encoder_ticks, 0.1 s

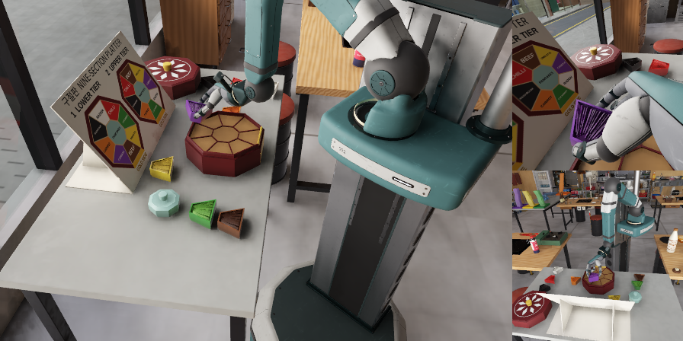R joints 89 50 129 -54 67, 105 -517 143, 56 -51 -65, -73 -68 -9, 37, tips 16 11 124, 15 81 125, 7 45 65. Torso joints 737. Base. Camera 749 251 793, -57 -48 -67, -67 74 3
3064,2614,3520,1430,2812,37,16,11,124,15,81,125,7,45,65,737,0,0,2048

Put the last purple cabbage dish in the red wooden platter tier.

3067,2613,3521,1430,2811,22,17,17,124,16,75,125,7,45,65,737,8,0,2047
